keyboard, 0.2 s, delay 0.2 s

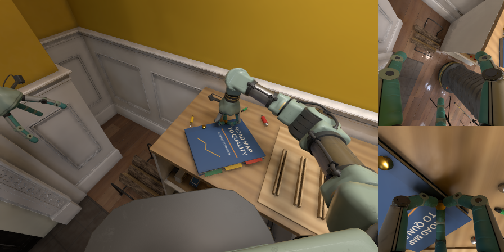R 175 563 509, 1 100 0, 88 -1 47, 12, tips 0 -15 132, 13 6 131, -12 6 131. L -523 421 399, 38 91 17, 81 -42 41, 142, tips 0 82 147, 71 -41 147, -71 -41 147. Base. Head -9 49. Camera 587, 0 75 66, 100 0 0

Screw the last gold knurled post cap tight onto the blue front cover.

R> w1 x12
